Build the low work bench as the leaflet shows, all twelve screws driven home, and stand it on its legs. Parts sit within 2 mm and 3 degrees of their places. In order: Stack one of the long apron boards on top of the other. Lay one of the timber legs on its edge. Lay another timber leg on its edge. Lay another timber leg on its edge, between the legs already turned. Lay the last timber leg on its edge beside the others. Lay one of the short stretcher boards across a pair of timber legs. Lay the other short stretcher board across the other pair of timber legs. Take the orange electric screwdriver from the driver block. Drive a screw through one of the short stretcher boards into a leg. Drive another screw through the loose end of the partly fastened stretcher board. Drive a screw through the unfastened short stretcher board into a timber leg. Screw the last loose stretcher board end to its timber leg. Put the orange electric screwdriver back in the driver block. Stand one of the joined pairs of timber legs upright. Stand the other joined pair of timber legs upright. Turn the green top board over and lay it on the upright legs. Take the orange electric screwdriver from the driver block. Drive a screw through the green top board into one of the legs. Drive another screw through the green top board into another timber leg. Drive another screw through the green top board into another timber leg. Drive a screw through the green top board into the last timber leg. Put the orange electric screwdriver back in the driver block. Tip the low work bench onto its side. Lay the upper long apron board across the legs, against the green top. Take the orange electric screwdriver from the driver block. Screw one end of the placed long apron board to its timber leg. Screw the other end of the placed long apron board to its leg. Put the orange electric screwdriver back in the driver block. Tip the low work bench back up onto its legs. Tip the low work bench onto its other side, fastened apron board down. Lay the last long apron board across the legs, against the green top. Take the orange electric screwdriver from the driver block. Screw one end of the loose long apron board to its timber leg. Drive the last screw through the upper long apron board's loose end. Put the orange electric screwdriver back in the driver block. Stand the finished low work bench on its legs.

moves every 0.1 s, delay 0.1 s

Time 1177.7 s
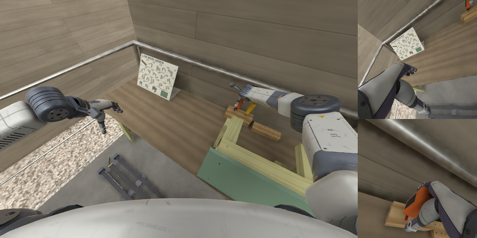C552 R607648406499599515572490569090t515489623i522597624m501593626r490540562l479539556e598565306 L426602328499600499476499403096t515513623i521394624m504394626r488393621l472395602e360563247 E500552

Rt500500501r500500502
Rt500503501r500500502l500500502
R500499500499500500500t500507501m501499500r500500502l501500502
R499497499t500509501r500500502
